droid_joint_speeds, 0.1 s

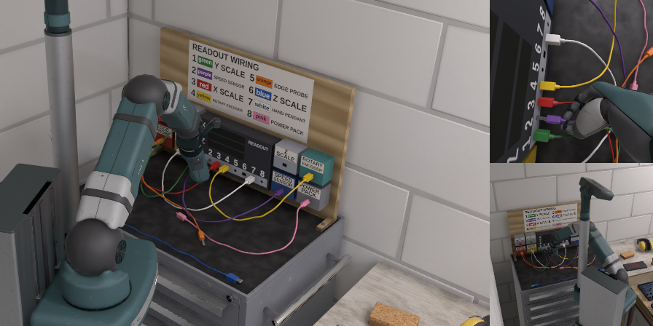R joints -84 46 84 28 148, 130 686 62, -23 80 -55, 38 -44 -81, 0, tips 14 34 124, 21 46 118, 5 40 64. Torso joints 732. Base. Camera 471 -1155 1118, -10 87 -48, 99 15 6

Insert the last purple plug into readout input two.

[0.02, 0.02, -0.05, 0.03, -0.02, 1.00, 0.000, 0.000, 0.000, 0.000, 0.000, 0.000, 0.000, 0.000, 0.000, 0.000, 0.000, 0.000, 0.00]
